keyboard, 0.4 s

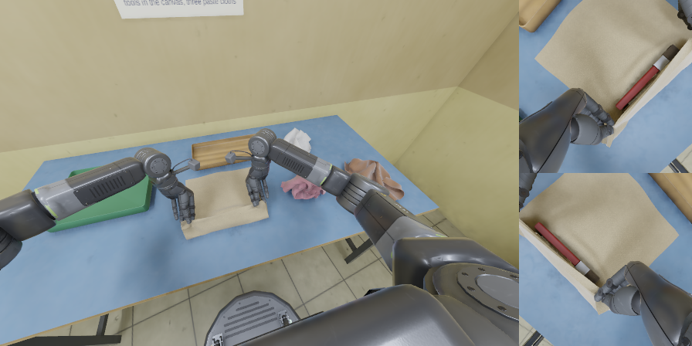R -3 539 345, 20 71 -68, -39 69 61, 0, tips 16 53 122, 25 45 124, 4 55 128, -12 47 122, -28 48 109. L -227 541 281, 19 70 -68, -1 -69 -72, 0, tips 15 -41 125, 21 -52 126, 2 -48 126, -12 -47 122, -28 -49 109. Base. Camera 600, 1 74 67, 100 -1 0

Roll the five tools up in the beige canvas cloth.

R> a1 f2 w3 k1 L> a1 f2 w4
